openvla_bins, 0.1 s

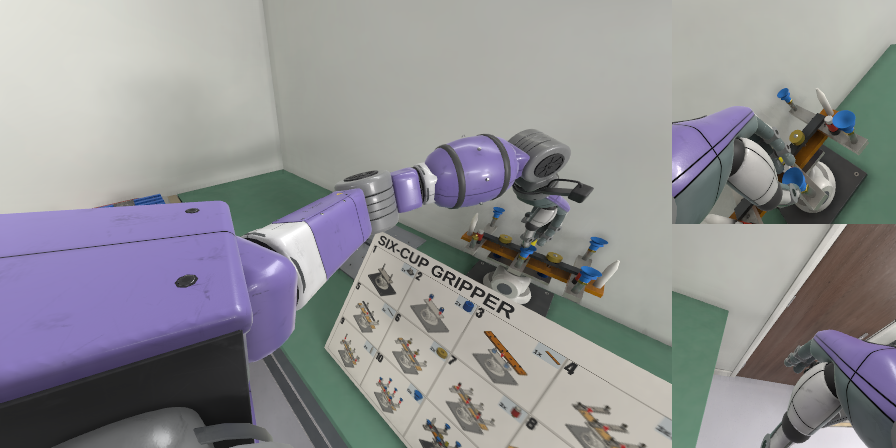R 461 217 -274, 0 85 52, 96 -15 25, 96, tips 15 -12 123, 21 106 124, 4 106 125, -13 107 122. L 437 36 499, 2 85 53, -93 21 -30, 21, tips 15 -29 125, 24 -64 126, 6 -64 125, -10 -40 66. Base. Head 63 32. Camera 517, 0 -85 -52

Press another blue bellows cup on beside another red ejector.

128 128 128 128 128 128 255 128 128 128 128 128 128 128 128 128 128 128 128 128 129 128 128 128 128 37 128 124 126 128 129 127 128 129 127 128 128 128 128 128 128 128 128
